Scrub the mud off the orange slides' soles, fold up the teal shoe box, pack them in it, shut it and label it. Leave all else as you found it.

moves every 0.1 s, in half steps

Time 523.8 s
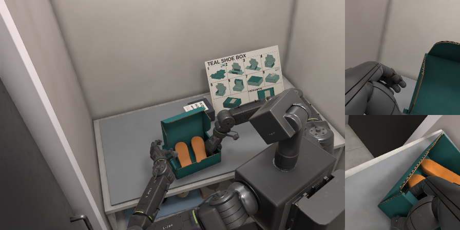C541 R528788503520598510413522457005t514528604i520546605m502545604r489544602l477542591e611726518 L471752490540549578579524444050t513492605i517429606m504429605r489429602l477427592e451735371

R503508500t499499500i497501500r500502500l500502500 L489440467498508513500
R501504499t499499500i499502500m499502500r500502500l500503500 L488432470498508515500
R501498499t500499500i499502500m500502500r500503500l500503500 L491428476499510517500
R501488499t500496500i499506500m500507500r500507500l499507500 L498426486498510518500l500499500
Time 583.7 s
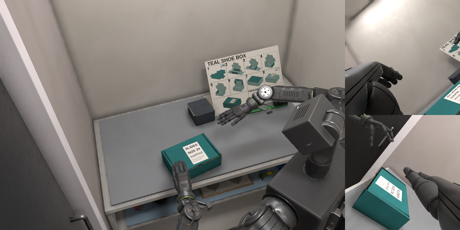C541 R550756517467593484412463470024t548586563i522620582m504627589r485621582l466603572e654721508 L490751449489559580509581441081t512511603i518411604m503410605r489410602l476412586e484731328

Rt513450531i496477519m499482512r502489510l502497504
Rt486430537i497477516m499469515r503482514l506492508
Rt455427527m500470510r503477514l508490510
Rt454449511i499489505m500482504r502485508l507489509
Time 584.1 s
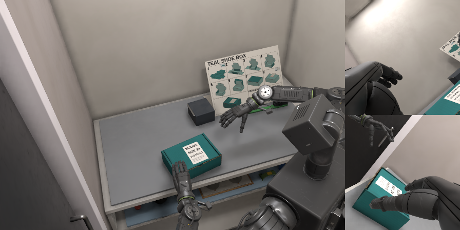C541 R550756517467593484412463470067t544517604i519595601m503597604r488603597l472596579e654721508 L490751449489559580509581441081t512511603i518411604m503410605r489410602l476412586e484731328

Rt473473500r501487505
Rt491489497l502495504
Rt494496499
hold
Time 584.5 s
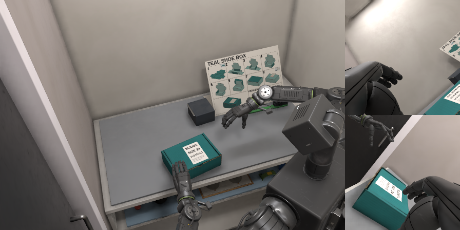C541 R550756517467593484412463470081t516490603i518589604m503590605r489590602l476589585e654721508 L490751449489559580509581441081t512511603i518411604m503410605r489410602l476412586e484731328

hold
hold
hold
hold
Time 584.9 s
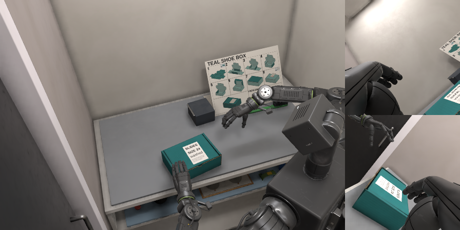C541 R550756517467593484412463470081t512490603i518589604m503590605r489590602l476588586e654721508 L490751449489559580509581441081t512511603i518411604m503410605r489410602l476412586e484731328

hold
hold
hold
hold
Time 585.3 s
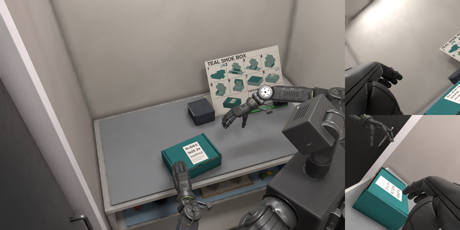C541 R550756517467593484412463470081t512490603i518589604m503590605r489590602l476588586e654721508 L490751449489559580509581441081t512511603i518411604m503410605r489410602l476412586e484731328

hold
hold
hold
hold
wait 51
done
